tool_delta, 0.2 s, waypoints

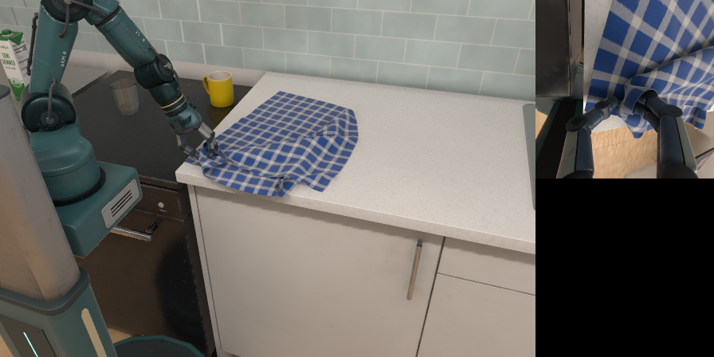R -183 617 977, 38 93 -5, 92 -38 -10, 18, tips 0 -17 122, 10 16 123, -10 15 123. Camera 699, -2 58 81, 100 4 0

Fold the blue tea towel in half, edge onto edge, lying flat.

R500500500500500500501t500500501i500500501m500501500
